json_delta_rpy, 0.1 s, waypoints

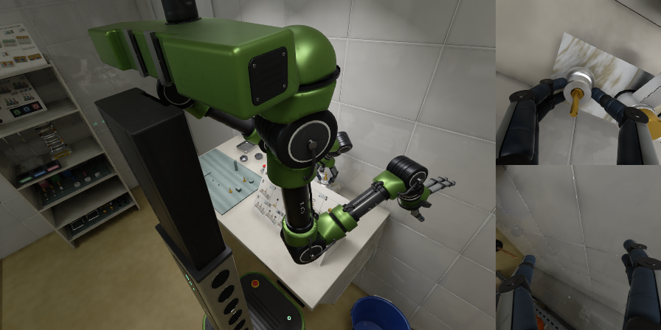R 539 -437 294, 78 -37 -50, 51 -9 86, 126, tips 0 -75 146, 12 74 147, -12 74 147. L 596 -11 106, 3 -8 -100, -29 95 -9, 33, tips 0 26 145, 12 -25 146, -12 -24 146. Base. Camera -224 -471 939, 48 63 -61, 73 -67 -12

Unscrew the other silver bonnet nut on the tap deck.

{"right": {"position": {"x": -0.1, "y": 0.5, "z": 0.3}, "thumb": {"thumb_x": 0.0, "thumb_y": 0.1, "thumb_z": 0.0}, "index": {"index_x": 0.0, "index_y": -0.1, "index_z": 0.0}, "middle": {"middle_x": 0.0, "middle_y": -0.1, "middle_z": 0.0}}, "left": {"position": {"x": -0.2, "y": 0.0, "z": 1.5}, "rotation": {"roll": -0.1, "pitch": 0.4, "yaw": 1.8}, "grip": 0.15, "thumb": {"thumb_x": 0.0, "thumb_y": -15.1, "thumb_z": -4.8}, "index": {"index_x": 0.0, "index_y": 11.4, "index_z": -3.0}, "middle": {"middle_x": 0.0, "middle_y": 11.2, "middle_z": -3.1}}, "base": {"forward": -0.6, "left": 0.6, "turn_left": 0.0}}
